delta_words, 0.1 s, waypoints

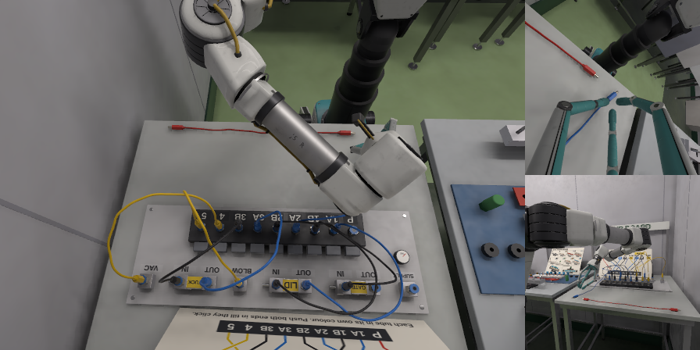R 280 597 374, 31 74 60, 94 -35 -6, 16, tips 0 -14 200, 12 7 200, -12 7 199. Base. Camera 654, -1 90 43, 100 1 0

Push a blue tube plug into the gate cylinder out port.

R right 6 down 25 away 10 tipaway 2 cw 1 open 1t500499500i500500500m500500500 B500500500
